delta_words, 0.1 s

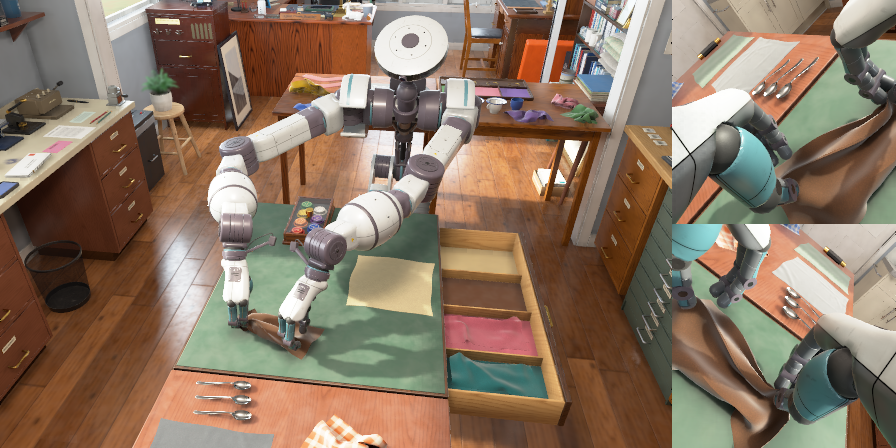R -256 1009 1064, -1 100 0, -3 0 -100, 0, tips 21 52 152, 28 70 154, 7 66 153. L -102 1000 998, 1 100 3, 51 -4 86, 28, tips 21 -34 153, 29 -82 155, 6 -83 154. Base. Camera 1849, 0 55 84, 100 0 0

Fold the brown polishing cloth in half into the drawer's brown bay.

Rt505533484i501476489m500491495 L down 5 open 1t500500500i500500500m500500500 B500500500
